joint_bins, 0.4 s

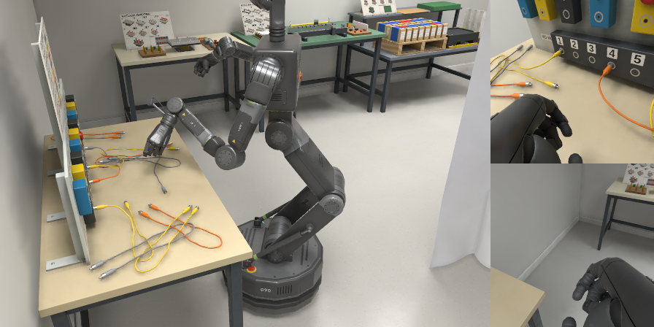R joints 22 63 -15 138 34 -90 106, 428 -304 236, 43 36 -83, 64 -77 0, 12, tips 17 28 106, 17 66 108, 6 44 74, -10 40 66, -21 39 60. L joints 20 14 -20 110 -25 -109 104, 480 282 93, 46 0 -89, -2 -100 0, 12, tips 17 -28 107, 18 -66 108, 6 -43 74, -10 -40 66, -21 -39 60. Torso joints 329. Base. Camera -183 1713 880, 16 -86 -48, -98 -17 -2

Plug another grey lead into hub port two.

128 128 128 128 128 128 128 33 128 128 128 128 128 128 128 128 128 128 128 128 128 128 128 116 128 119 143 128 131 123 31 128 128 128 128 128 128 128 128 128 128 128 128 128 128 128 128 128 128 128
